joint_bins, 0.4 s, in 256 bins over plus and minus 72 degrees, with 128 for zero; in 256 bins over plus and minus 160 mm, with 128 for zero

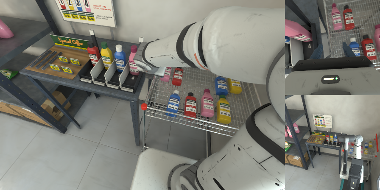R joints -43 1 126 -44 37 80, 456 237 983, 57 -5 -82, -8 -100 0, 67. Torso joints 389. Base. Camera -5 170 1413, 59 16 -79, 27 -96 0

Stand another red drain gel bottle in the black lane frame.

152 129 123 179 139 63 155 128 128 128 128
